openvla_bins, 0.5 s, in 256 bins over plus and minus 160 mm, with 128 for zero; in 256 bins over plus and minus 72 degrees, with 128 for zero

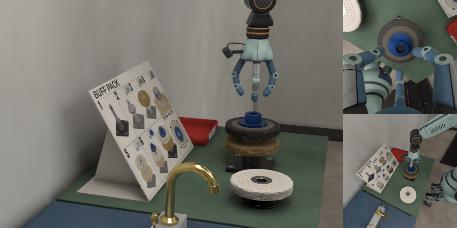R 223 -58 1544, -2 96 28, 9 -27 96, 62, tips 0 -42 146, 33 19 146, -33 19 146. Base. Camera 580, 1 -96 -27

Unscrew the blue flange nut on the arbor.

128 138 131 128 145 133 118 128 125 129 134 132 130 122 132 130 128 128 128
